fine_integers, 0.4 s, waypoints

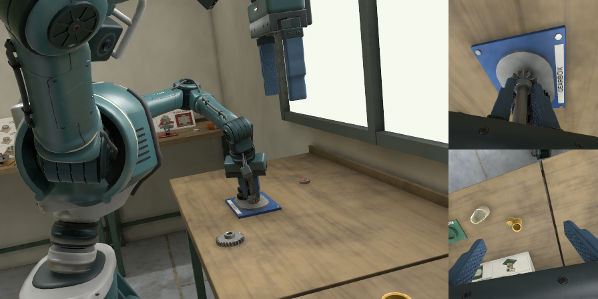R 354 -325 376, 0 0 -100, 0 100 0, 110. L 395 255 49, 13 32 -94, -93 37 0, 25. Base. Camera 195 -880 420, 12 97 -20, 98 -15 -14
35398,-32507,37594,-12,-31414,-7,11000,39490,25518,4936,-15869,23496,2803,2488,0,0,0

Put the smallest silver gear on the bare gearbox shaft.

35379,-32530,37589,-17,-31415,-10,11000,39488,25520,4829,-15865,23489,2797,3988,-4,-7,-3
